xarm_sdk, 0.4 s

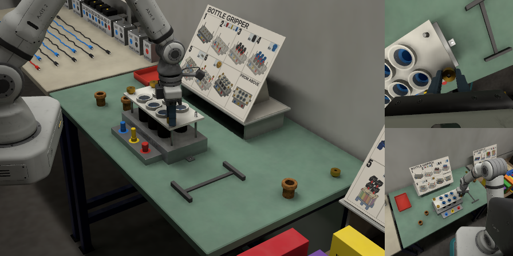R 499 147 965, 0 0 -100, 12 -99 0, 28. Base. Camera 451 -1243 1731, 7 86 -50, 100 -8 1
arm.set_servo_cartesian([498.6, 146.9, 964.9, 180.0, -0.1, 6.7])
arm.set_gripper_position(219)
base.move(0.0, 0.0, 0.0)

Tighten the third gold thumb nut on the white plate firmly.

arm.set_servo_cartesian([499.6, 146.8, 964.7, 180.0, 0.0, -50.1])
arm.set_gripper_position(3)
base.move(-0.3, 0.0, 0.0)
